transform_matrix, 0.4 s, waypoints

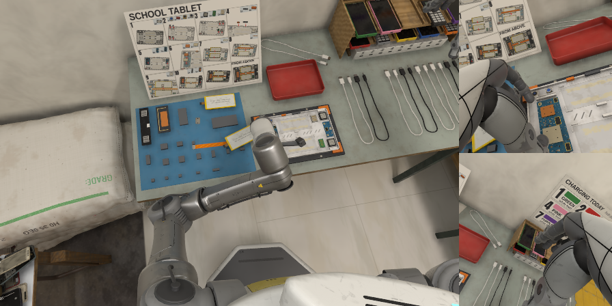R 592 -324 465, 0 0 -100, 100 0 0, 104, tips 9 -10 133, 25 112 135, 7 113 135, -11 113 131. L 560 -14 48, 12 -26 -96, -95 -30 -3, 34, tips 14 -16 125, 16 -85 126, 7 -47 80, -11 -44 71. Base. Camera 159 132 956, 36 -1 -93, -6 -100 -1
right matrix: 0.001 1.000 -0.002 0.592 1.000 -0.001 0.002 -0.324 0.002 -0.002 -1.000 0.465; gripper: 0.104; thumb: 0.009 -0.010 0.133; index: 0.025 0.112 0.135; middle: 0.007 0.113 0.135; ring: -0.011 0.113 0.131
left matrix: 0.278 -0.954 0.115 0.560 -0.917 -0.299 -0.264 -0.014 0.286 -0.033 -0.958 0.048; gripper: 0.034; thumb: 0.014 -0.016 0.125; index: 0.016 -0.085 0.126; middle: 0.007 -0.047 0.080; ring: -0.011 -0.044 0.071
base: 0.000 0.000 0.000

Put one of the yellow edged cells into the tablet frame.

right matrix: 0.001 1.000 -0.002 0.592 1.000 -0.001 0.001 -0.324 0.001 -0.002 -1.000 0.465
left matrix: 0.410 -0.904 0.120 0.577 -0.880 -0.427 -0.206 0.080 0.238 -0.021 -0.971 0.040; middle: 0.007 -0.046 0.079
